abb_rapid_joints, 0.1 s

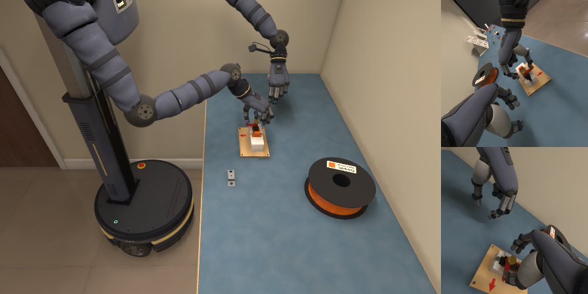R joints 28 11 -47 84 2 -68 45, 565 -37 84, 0 0 -100, 100 7 0, 45, tips 15 17 125, 24 76 125, 6 77 125, -10 40 65, -22 40 58. L joints 75 17 -117 44 -32 45 94, 619 93 102, 0 0 -100, -11 99 0, 26, tips 15 -27 125, 24 -67 126, 7 -68 125, -10 -40 66, -22 -39 59. Torso joints 829. Base. Camera 533 -863 729, -9 72 -69, 99 13 1
T_ROB_R: MoveAbsJ [27.7,10.6,-47.5,83.7,1.8,-68.0,44.7], vmax, fine, tool0;
T_ROB_R: g_MoveTo 44.8;
T_ROB_R: Set_thumb [14.8,16.6,124.5];
T_ROB_R: Set_index [23.7,76.4,124.9];
T_ROB_R: Set_middle [6.1,76.5,124.9];
T_ROB_R: Set_ring [-9.6,40.3,65.0];
T_ROB_R: Set_little [-21.8,39.7,57.8];
T_ROB_L: MoveAbsJ [74.8,16.8,-116.6,44.2,-32.4,45.3,94.4], vmax, fine, tool0;
T_ROB_L: g_MoveTo 25.9;
T_ROB_L: Set_thumb [14.8,-26.5,124.6];
T_ROB_L: Set_index [23.6,-67.3,125.6];
T_ROB_L: Set_middle [6.7,-67.5,125.1];
T_ROB_L: Set_ring [-9.9,-40.3,65.8];
T_ROB_L: Set_little [-21.7,-39.2,59.2];
Set_torso [829.4];
Set_base [0.0,0.0,0.0];

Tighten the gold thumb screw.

T_ROB_R: MoveAbsJ [27.7,10.7,-47.4,84.2,1.9,-68.4,44.6], vmax, fine, tool0;
T_ROB_R: g_MoveTo 44.5;
T_ROB_R: Set_thumb [15.1,16.7,124.6];
T_ROB_R: Set_index [23.7,76.5,124.8];
T_ROB_R: Set_middle [6.2,76.6,124.8];
T_ROB_R: Set_ring [-9.7,40.2,65.1];
T_ROB_R: Set_little [-21.7,39.7,57.9];
T_ROB_L: Set_thumb [14.8,-26.0,124.5];
T_ROB_L: Set_index [23.5,-67.5,125.2];
T_ROB_L: Set_middle [6.7,-67.7,125.2];
T_ROB_L: Set_ring [-9.9,-40.4,65.6];
T_ROB_L: Set_little [-21.6,-39.2,59.2];
Set_base [-0.1,0.0,0.0];
